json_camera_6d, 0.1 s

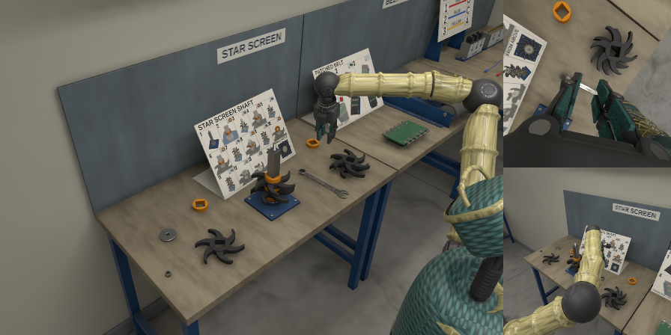R 279 -123 1596, 11 67 73, 84 33 -43, 28. Base. Camera 1062, 0 -80 -60
{"arm": {"position": [0.279, -0.123, 1.596], "rotation": [0.527, -0.664, 0.531, 0.843, 0.326, -0.428], "gripper": 0.028}, "base": [0.000, 0.000, 0.000]}

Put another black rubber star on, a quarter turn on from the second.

{"arm": {"position": [0.303, -0.104, 1.630], "rotation": [0.519, -0.616, 0.593, 0.852, 0.316, -0.417], "gripper": 0.028}, "base": [0.000, 0.000, 0.000]}
